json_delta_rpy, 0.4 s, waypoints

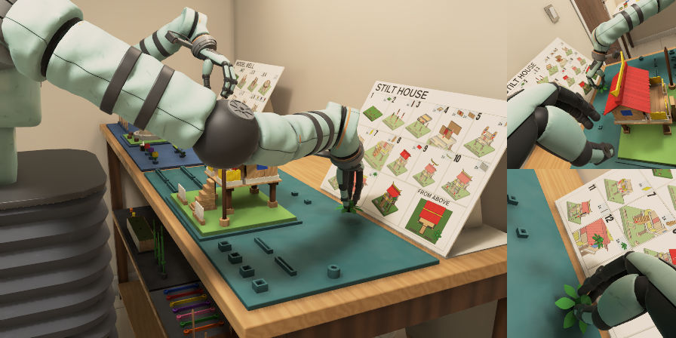R 637 -141 50, 3 1 -100, 86 51 3, 10, tips 13 28 104, 20 49 106, 6 51 105. L 468 177 241, -18 -26 -95, -61 78 -10, 30, tips 12 -18 105, 18 -61 105, 4 -60 106. Base. Camera 77 -902 388, 40 87 -28, 91 -41 0

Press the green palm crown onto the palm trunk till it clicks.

{"right": {"position": {"x": 0.0, "y": 0.0, "z": 12.0}, "rotation": {"roll": 0.2, "pitch": 0.1, "yaw": -0.8}, "grip": 0.00, "thumb": {"thumb_x": 0.4, "thumb_y": 5.6, "thumb_z": -1.5}, "index": {"index_x": -0.6, "index_y": -2.9, "index_z": -0.9}, "middle": {"middle_x": -0.1, "middle_y": -2.3, "middle_z": -1.0}}, "left": {"position": {"x": 0.2, "y": -0.7, "z": 0.0}, "thumb": {"thumb_x": 0.4, "thumb_y": -1.5, "thumb_z": 0.1}, "index": {"index_x": 0.0, "index_y": 1.3, "index_z": -0.1}, "middle": {"middle_x": 0.0, "middle_y": -0.1, "middle_z": 0.0}}, "base": {"forward": 0.3, "left": 0.8, "turn_left": 0.0}}
